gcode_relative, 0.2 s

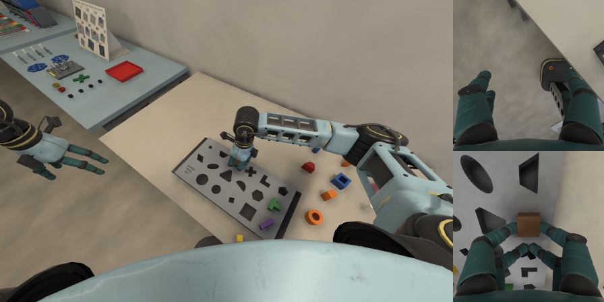R 403 -100 39, -2 0 -100, 74 -67 -1, 28, tips 19 -22 130, 19 22 131, -19 7 126, -19 -7 126. L 378 399 164, 0 0 -100, 0 -100 0, 112, tips 19 66 131, 19 -66 131, -19 -66 131, -19 66 131. Base. Camera 123 -8 561, 55 -7 -83, -13 -99 0

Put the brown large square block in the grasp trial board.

T1 G91 G1 X0.0 Y0.0 Z0.0 A0.0 B0.0 C0.0 S13.5
